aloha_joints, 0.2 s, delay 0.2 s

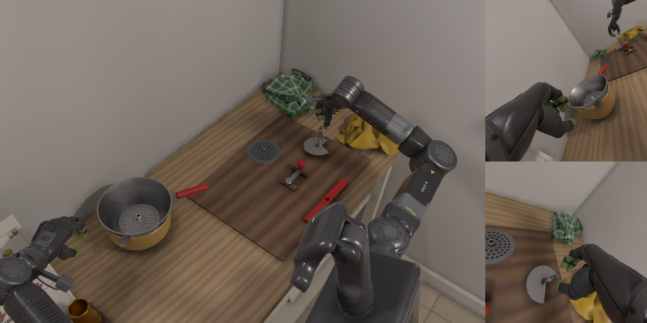R joints 109 99 -73 97 -115 86 -136, 405 -651 140, 0 0 -100, 63 -77 0, 26, tips 15 26 124, 24 68 125, 6 68 125, -10 40 66, -22 39 60. L joints 109 26 -69 37 131 -75 -62, 707 135 215, 13 -45 -89, -25 85 -46, 22, tips 15 -28 124, 21 -65 126, 4 -65 125, -12 -66 122, -28 -68 109. Torso joints 136. Base. Camera 60 468 1125, 35 -60 -72, -86 -51 0
[1.905, 0.448, -1.210, 0.651, 2.290, -1.314, -1.086, 0.23, 0.015, -0.028, 0.124, 0.021, -0.065, 0.126, 0.004, -0.065, 0.125, -0.012, -0.066, 0.122, -0.028, -0.068, 0.109, 1.895, 1.726, -1.267, 1.690, -2.008, 1.503, -2.367, 0.28, 0.015, 0.026, 0.124, 0.024, 0.068, 0.125, 0.006, 0.068, 0.125, -0.010, 0.040, 0.066, -0.022, 0.039, 0.060, 0.136, 0.000, 0.000, 0.000]

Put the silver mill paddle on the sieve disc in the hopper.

[1.905, 0.447, -1.210, 0.650, 2.290, -1.314, -1.086, 0.23, 0.015, -0.028, 0.124, 0.021, -0.066, 0.125, 0.004, -0.065, 0.125, -0.012, -0.066, 0.122, -0.028, -0.068, 0.109, 1.879, 1.733, -1.285, 1.700, -2.010, 1.475, -2.349, 0.28, 0.015, 0.026, 0.124, 0.024, 0.068, 0.125, 0.006, 0.068, 0.125, -0.010, 0.040, 0.066, -0.022, 0.039, 0.060, 0.136, 0.000, 0.000, 0.000]
